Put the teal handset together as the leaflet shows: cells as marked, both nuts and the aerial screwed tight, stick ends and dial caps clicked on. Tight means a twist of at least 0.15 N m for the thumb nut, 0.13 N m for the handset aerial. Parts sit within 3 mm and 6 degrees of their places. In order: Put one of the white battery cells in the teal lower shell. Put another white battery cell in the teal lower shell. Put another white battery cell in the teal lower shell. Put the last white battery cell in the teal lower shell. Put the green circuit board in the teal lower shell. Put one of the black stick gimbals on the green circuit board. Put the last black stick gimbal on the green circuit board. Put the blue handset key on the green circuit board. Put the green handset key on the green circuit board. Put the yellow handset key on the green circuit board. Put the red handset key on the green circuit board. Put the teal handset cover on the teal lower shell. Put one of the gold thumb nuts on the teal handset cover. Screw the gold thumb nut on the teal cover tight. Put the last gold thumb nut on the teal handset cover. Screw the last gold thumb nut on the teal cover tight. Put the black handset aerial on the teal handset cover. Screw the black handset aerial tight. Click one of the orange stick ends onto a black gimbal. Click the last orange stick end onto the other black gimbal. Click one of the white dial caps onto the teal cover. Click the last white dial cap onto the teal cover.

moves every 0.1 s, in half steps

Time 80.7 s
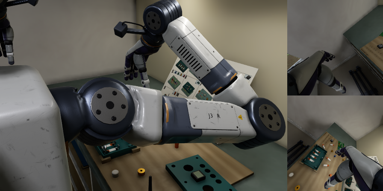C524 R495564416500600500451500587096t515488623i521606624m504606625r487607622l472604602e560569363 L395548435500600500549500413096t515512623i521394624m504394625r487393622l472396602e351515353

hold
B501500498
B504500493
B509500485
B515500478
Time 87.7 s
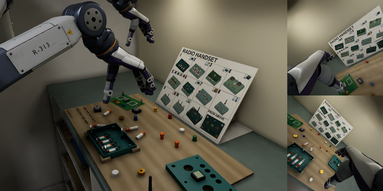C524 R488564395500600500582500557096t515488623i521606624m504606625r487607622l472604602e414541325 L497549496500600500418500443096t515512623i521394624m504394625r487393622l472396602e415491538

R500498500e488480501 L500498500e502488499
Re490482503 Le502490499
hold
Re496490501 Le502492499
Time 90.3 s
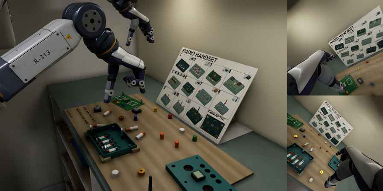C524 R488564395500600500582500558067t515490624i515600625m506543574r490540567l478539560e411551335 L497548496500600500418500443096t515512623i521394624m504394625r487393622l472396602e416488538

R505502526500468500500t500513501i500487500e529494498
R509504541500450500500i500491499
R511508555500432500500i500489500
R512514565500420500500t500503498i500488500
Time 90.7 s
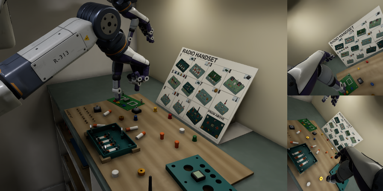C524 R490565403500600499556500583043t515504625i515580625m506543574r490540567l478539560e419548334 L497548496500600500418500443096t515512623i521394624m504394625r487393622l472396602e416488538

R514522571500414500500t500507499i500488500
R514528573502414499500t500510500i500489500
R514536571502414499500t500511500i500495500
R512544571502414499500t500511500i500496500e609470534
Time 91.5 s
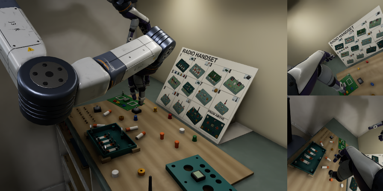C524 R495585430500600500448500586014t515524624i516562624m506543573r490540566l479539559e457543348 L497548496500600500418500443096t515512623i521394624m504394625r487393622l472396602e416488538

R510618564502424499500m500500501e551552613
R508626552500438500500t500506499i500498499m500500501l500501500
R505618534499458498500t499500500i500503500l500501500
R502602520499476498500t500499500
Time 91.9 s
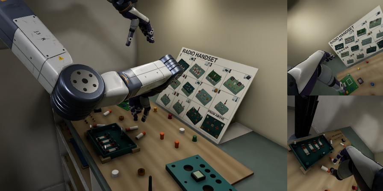C524 R496608440499600500420500561011t515528624i516564625m506544574r490540566l479540559e464552368 L497548496500600500418500443096t515512623i521394624m504394625r487393622l472396602e416488538

R500574506499490498500i499505501l500500501
R501548502
R502526499
hold
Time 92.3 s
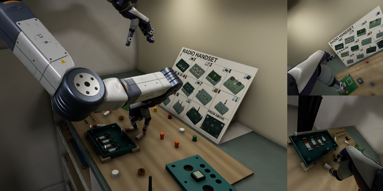C524 R496616440500600500419500559015t515526624i515567625m506544574r490540566l479540560e463555373 L497548496500600500418500443096t515512623i521394624m504394625r487393622l472396602e416488538

R500504500
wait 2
R500500500
R502500499
R508502500502500499500
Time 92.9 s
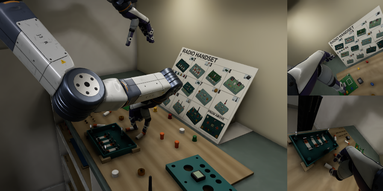C524 R497617440500600500419500559015t515526624i515567625m506544574r490540566l478540560e463555373 L497548496500600500418500443096t515512623i521394624m504394625r487393622l472396602e416488538

R508504500
R506508500
R502512499
R500514500
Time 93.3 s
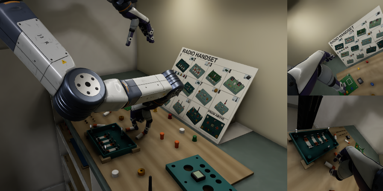C524 R498618440500600501419500559015t515526624i515567625m506544574r490540566l478540560e463556374 L497548496500600500418500443096t515512623i521394624m504394625r487393622l472396602e416488538

R500514500
R500514500
R500512500
R500512500
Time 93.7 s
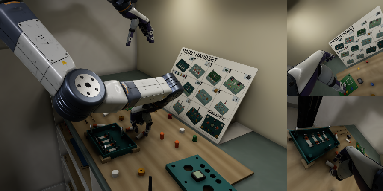C524 R498621440500600501419500559015t515526624i515567625m506544574r490540566l478540560e463556374 L497548496500600500418500443096t515512623i521394624m504394625r487393622l472396602e416488538

R500510500
R500508500
R500506500
R500506500
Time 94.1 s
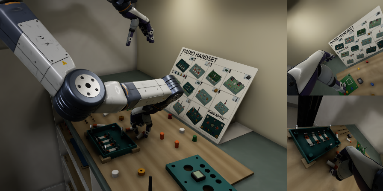C524 R498622440500600501419500559015t515526624i515567625m506544574r490540566l478540560e463557375 L497548496500600500418500443096t515512623i521394624m504394625r487393622l472396602e416488538

R500506500
R500506500
R500506500
R500508500
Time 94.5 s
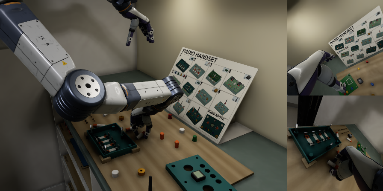C524 R498623440500600501419500559015t515526624i515567625m506544574r490540566l478540560e463557375 L497548496500600500418500443096t515512623i521394624m504394625r487393622l472396602e416488538

R500508500
R500500500
hold
hold
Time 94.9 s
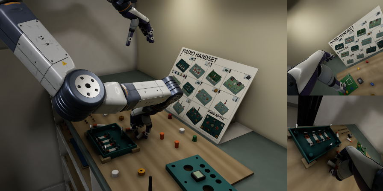C524 R497623440500600501419500559015t515526624i515567625m506544574r490540566l478540560e463557376 L497548496500600500418500443096t515512623i521394624m504394625r487393622l472396602e416488538

hold
hold
hold
R500500500498502501500t500505500i500496500
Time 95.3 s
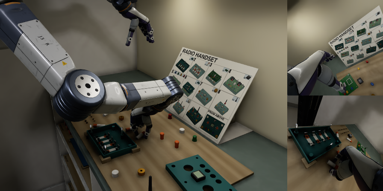C524 R498623440500600501419500559015t515526624i515567625m506544574r490540566l478540560e463557375 L497548496500600500418500443096t515512623i521394624m504394625r487393622l472396602e416488538

hold
Ri500495500
R501500498t500504500i501495500
Ri501495500
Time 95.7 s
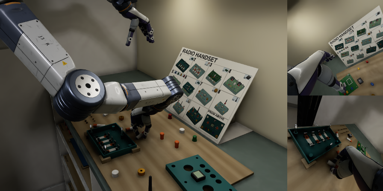C524 R498623440500600500419500559007t515531624i515563626m506543574r490540566l478540560e463557376 L497548496500600500418500443096t515512623i521394624m504394625r487393622l472396602e416488538

Rt500504500i501494500
Rt499504500i500495500
Ri500498500
R500502500t500503499i500495498l500500499
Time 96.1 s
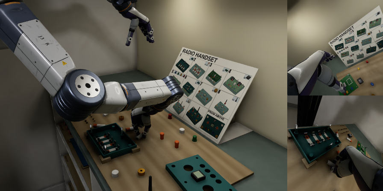C524 R498623440500600500419500559003t515534625i516560626m506543574r490540566l478540560e463557375 L497548496500600500418500443096t515512623i521394624m504394625r487393622l472396602e416488538

Rt501507498i501491497m500500498r500501498l500500498
Rt501510496i502488495m500500497r500500497l501500497
Rt501511496i502489496m500500497r500500497
R500498500t501512496i502488496m500500497r500500497l501501497
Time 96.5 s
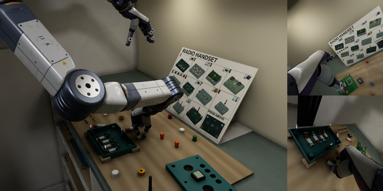C524 R498623440500600500419500559002t515534624i516558625m506544571r490540563l479540557e463557375 L497548496500600500418500443096t515512623i521394624m504394625r487393622l472396602e416488538

R500486500i502489497m500500497r500500497
R498468501500502500500m500500497r500500497l500500498
R488446495500506500500m500500497r500500497l500500498
R471430487500510500500
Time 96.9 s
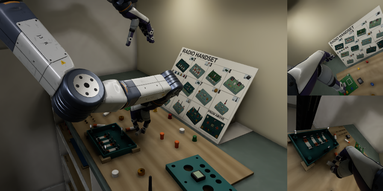C524 R496617439500600499421500561002t515535624i516558626m506544568r490540559l479540554e463556373 L497548496500600500418500443096t515512623i521394624m504394625r487393622l472396602e416488538

R440432471500524500500m500500497r500501497l500501498
R409448457500536500500
R385480445501546502500t502511497m500500497l500501498
R382506444501546502500
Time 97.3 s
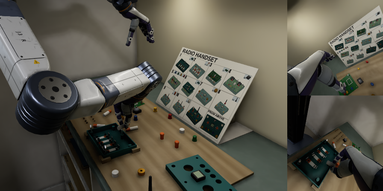C524 R479609431500600499437501578002t515535624i516558626m506544565r490541557l478541552e453551353 L497548496500600500418500443096t515512623i521394624m504394625r487393622l472396602e416488538

R402534455501538502500m500501498r500501499
R431548470502528499500
R465546485502516499500
R486534494r499502499
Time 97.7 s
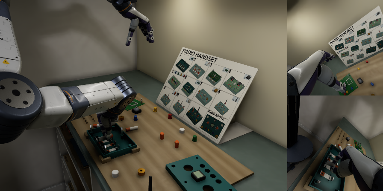C524 R467616426500600500451500587002t515535624i516558626m506545563r490542556l478542551e441547340 L497548496500600500418500443096t515512623i521394624m504394625r487393622l472396602e416488538

R500518500
R500510500
hold
hold
hold
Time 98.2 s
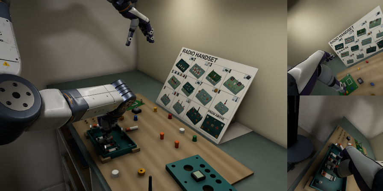C524 R467618426500600500451500587002t515535624i516558626m506545563r490543555l478542551e440548341 L497548496500600500418500443096t515512623i521394624m504394625r487393622l472396602e416488538

hold
R504502499500502500500
R508506500498506501500
R508508500
R506508500
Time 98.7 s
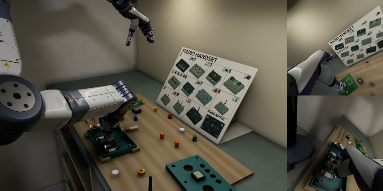C524 R468619426500600499453501588002t515535624i516558626m506545563r490543555l478542551e440549341 L497548496500600500418500443096t515512623i521394624m504394625r487393622l472396602e416488538

R502508499
R500510500
R498510501
R500512500
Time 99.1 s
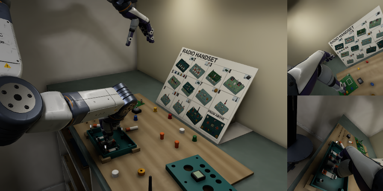C524 R469621426500600499454501589002t515535624i516558626m506545563r490543555l478542551e440550342 L497548496500600500418500443096t515512623i521394624m504394625r487393622l472396602e416488538

R500512500
R500512500
R500508500
hold
R500500500
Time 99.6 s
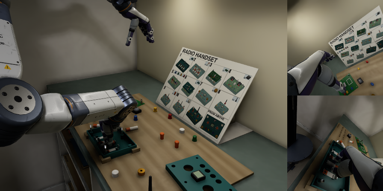C524 R469622426500600499454500589002t515534624i516558626m506545563r490543555l478542551e439551342 L497548496500600500418500443096t515512623i521394624m504394625r487393622l472396602e416488538

hold
hold
Rt502512496
hold
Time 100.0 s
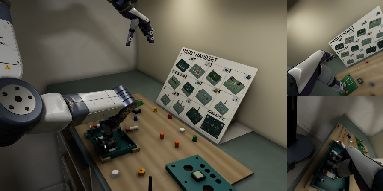C524 R469622426500600499454501589002t515535624i516558626m506545563r490543555l478542551e439550342 L497548496500600500418500443096t515512623i521394624m504394625r487393622l472396602e416488538

hold
R500502500t502507498i501493498
Rt500501500i500499500
Rt500498500i500502500
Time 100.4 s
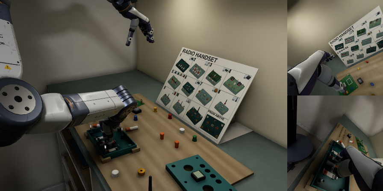C524 R469622426500600499454501589003t516534624i516558626m506545563r490543555l478542551e439550342 L497548496500600500418500443096t515512623i521394624m504394625r487393622l472396602e416488538

R500498500t500496500i500504500
R500486500t500493500i499509500m500500502r500499501l500499501
R502468501t500490500i499511499m500501504l500500503
R510446512t500494500i499507499m500499506r500498506l500499504
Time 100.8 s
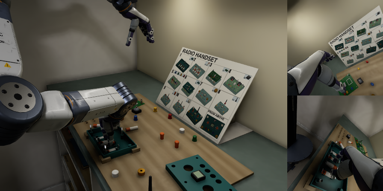C524 R469619426500600499454501589017t515525624i516568625m506545566r490542557l478541553e440549342 L497548496500600500418500443096t515512623i521394624m504394625r487393622l472396602e416488538

R521432529500502500500m500499503r500499504
R546440560500506500500m500498505r500499507l501498505
R567460589501510502500m500499504l501498503
R580486606502510501500m500500505r500499505l501499503
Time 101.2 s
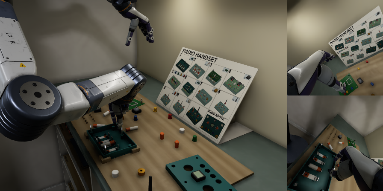C524 R478609438500600500458500591018t515524624i515570625m506543572r490541564l478539558e447551348 L497548496500600500418500443096t515512623i521394624m504394625r487393622l472396602e416488538

R576506601502510499500m500500502r500500502
R557532575m500500502l501500501
R534548547499504498500
R514548519
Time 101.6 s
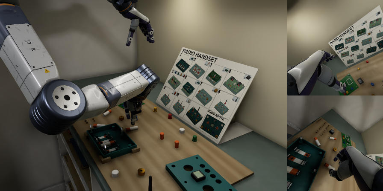C524 R488614451500600500461500592018t515524624i515570625m507543574r490541566l479539559e453559364 L497548497500600500418500443096t515512623i521394624m504394625r487393622l472396602e416488538

R504536505
R500520500
R500512500
R500504500
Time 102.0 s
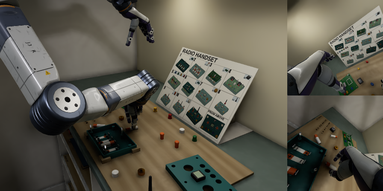C524 R488619452500600500461500592018t515524624i515570625m507543574r490541566l479539559e453561367 L497548496500600500418500443096t515512623i521394624m504394625r487393622l472396602e416488538

hold
hold
hold
R501512498t500505500i500497500
R501522498501498502500
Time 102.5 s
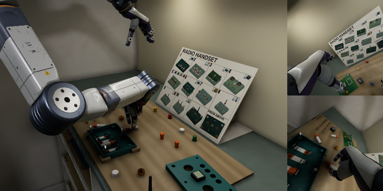C524 R488620452500600500461500592015t515526624i515568625m507543574r490541566l479539559e453561367 L497548496500600500418500443096t515512623i521394624m504394625r487393622l472396602e416488538

R500526500i500497500
R501520502t500504500i500497500
Rt500504500i500497500
R500504500i500497500
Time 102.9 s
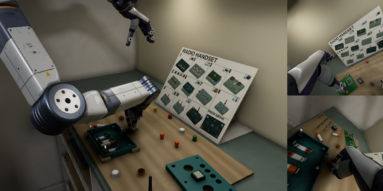C524 R488623452499600500460500592008t516531624i516565625m507543574r490541566l479539559e452562368 L497548496500600500418500443096t515512623i521394624m504394625r487393622l472396602e416488538

Rt500504500i500496500
Rt500504500
Rt499504500i500496500
Rt499504500i500496500
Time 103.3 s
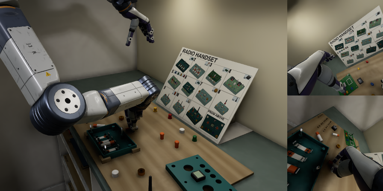C524 R488623452499600500460500592003t516535625i516562625m507543574r490541566l479539559e452562368 L497548496500600500418500443096t515512623i521394624m504394625r487393622l472396602e416488538

Rt499500500i500499500
Rt500504499i500497499m500500499
Rt501509497i501492497m500500497r500500497l500501498
Rt501512496i502490497l501500497
Rt501511496m500500497r500500497l501500497
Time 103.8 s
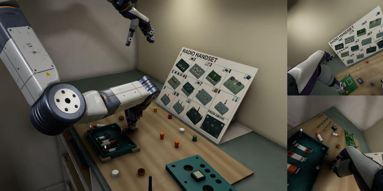C524 R488623452500600500460500592000t515537624i516560625m507543572r490540563l479539557e452562368 L497548496500600500418500443096t515512623i521394624m504394625r487393622l472396602e416488538

Rt501511496i502490497m500500497r500500497l501501498
Rm500500497l500500498
Rt501510497i501489496m500500497r500500497l500500498
R500498500m500500497l500500498
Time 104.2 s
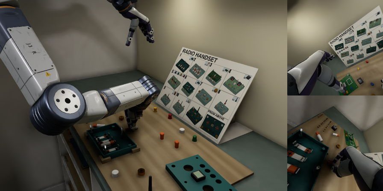C524 R488623452499600500460500592000t515537624i516560625m507543568r490540560l479539554e452562368 L497548496500600500418500443096t515512623i521394624m504394625r487393622l472396602e416488538

R500482500m500500497r500501497l500501498
R499462498
R496438493m500500497r500501498l500501498
R491426482500498500500
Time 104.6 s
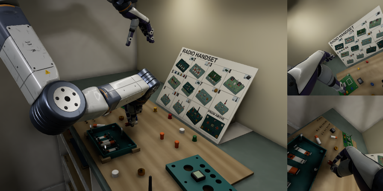C524 R488615451500600500460500592000t515536624i516560625m507544565r490541558l478541552e453560366 L497548496500600500418500443096t515512623i521394624m504394625r487393622l472396602e416488538

R475434447500496500500m500501498r500501498l500501499
R455456409500492500500
R439484378500490500500e453440386
R434506369500488500500e444434391
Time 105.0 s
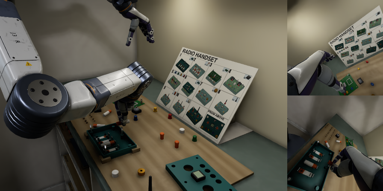C524 R479608434500600500456500590001t515536624i516560625m507544563r490542556l478541551e449551350 L497548496500600500418500443096t515512623i521394624m504394625r487393622l472396602e416488538

R443532385500490500500
R459548414500492500500
R479550454
R490538480
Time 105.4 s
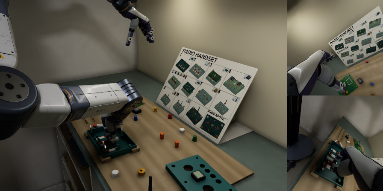C524 R472616419501600501452500588001t515536624i516560625m507544563r490542556l478541551e441544338 L497548496500600500418500443096t515512623i521394624m504394625r487393622l472396602e416488538

R499522496
R499512498498498501500
R500504500
hold
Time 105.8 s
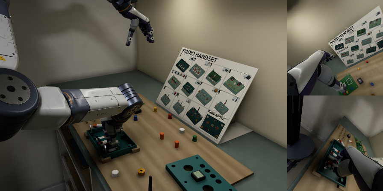C524 R472618419500600500451500587001t515536624i516560625m507544563r490542556l478541551e440545338 L497548496500600500418500443096t515512623i521394624m504394625r487393622l472396602e416488538

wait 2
R500502500
R500504500
R500508500
R500508500
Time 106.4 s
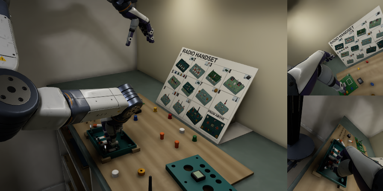C524 R472619419500600500451500587001t515536624i516560625m507544563r490542556l478541551e440545339 L497548496500600500418500443096t515512623i521394624m504394625r487393622l472396602e416488538

R500508500
R500510500
R500512500
R500512500
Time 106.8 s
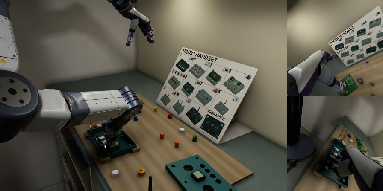C524 R472621419500600500451500587001t515536624i516560625m507544563r490542556l478541551e440546339 L497548496500600500418500443096t515512623i521394624m504394625r487393622l472396602e416488538

R500512500
R500512500
hold
R500504500
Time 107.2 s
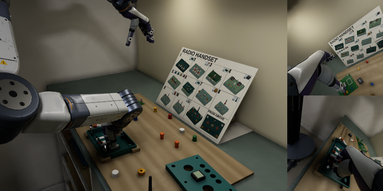C524 R472623419500600500451500587001t515536624i516560625m507544563r490542556l478541551e439547340 L497548496500600500418500443096t515512623i521394624m504394625r487393622l472396602e416488538

R500500500
hold
hold
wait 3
R500502500t501507498i501494499r500501500
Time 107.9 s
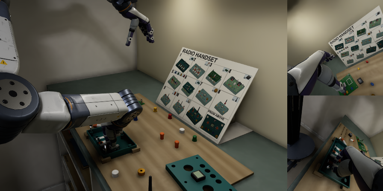C524 R472623419500600500451500587001t515536624i516560625m507544563r490542556l478541551e439547340 L497548496500600500418500443096t515512623i521394624m504394625r487393622l472396602e416488538

Rt500502500i500499500r500501500
Rt500498500i500501500r500499500
R500498500t500497500i500503500r500499500
R500486500
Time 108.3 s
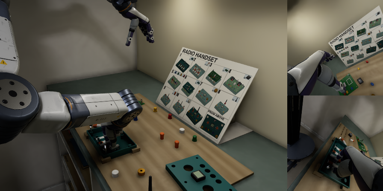C524 R472623419500600500451500587004t515534624i516562625m507544563r490542556l478541551e439547340 L497548496500600500418500443096t515512623i521394624m504394625r487393622l472396602e416488538

R498472507500504500500
R488460530500514500500t500497500i500499500m500499503r500499502l500499502
R475458559500528500500i500499500m500500504r500499506l500499503
R460470592500544500500i499500500m500500504l501497504
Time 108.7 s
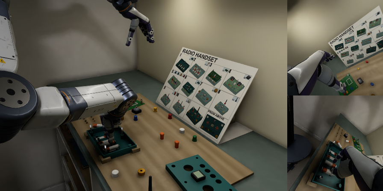C524 R469615426500600499461501592008t515531624i516562625m507544566r490541560l478540554e439546339 L497548496500600500418500443096t515512623i521394624m504394625r487393622l472396602e416488538

R450486616500554500500m499500507l501499505e460566541
R443496630501560502500r500500502e439592565
R449498627502560499500m500500505r500500502l500501503e425600581
R454504609502554499500m500500502r500500502l500500502e422588584
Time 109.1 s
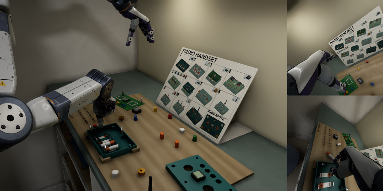C524 R459615449500600500499500600008t515531624i515563625m506544573r490541564l479540558e430561349 L497548496500600500418500443096t515512623i521394624m504394625r487393622l472396602e416488538

R466514585502542499500m500500502r500500502e428570576
R479520550500524500500r500500502
R490524524500512500500
R499516504
